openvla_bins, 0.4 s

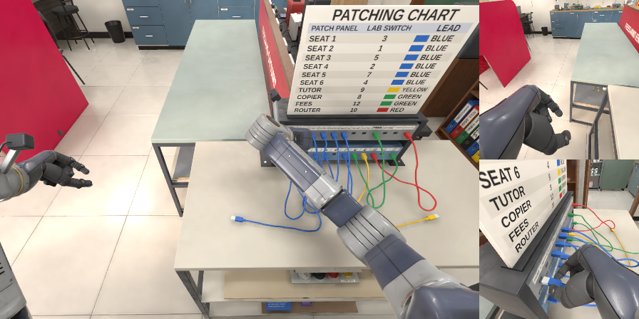R 171 -65 737, 1 4 100, 100 3 -1, 2, tips 17 35 124, 16 59 125, 6 45 63, -10 43 56, -22 42 51. L -370 41 549, 45 37 81, 53 62 -58, 15, tips 15 -26 124, 15 -68 126, 6 -43 74, -10 -40 66, -21 -39 60. Base. Head 0 47. Camera 1493, 0 -68 -73

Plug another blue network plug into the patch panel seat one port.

128 125 130 128 131 120 0 128 128 128 128 128 128 128 128 128 128 128 128 128 128 128 128 128 128 128 128 128 41 128 128 128 128 128 128 128 128 128 128 128 128 128 128 128 128 128 128 128 128
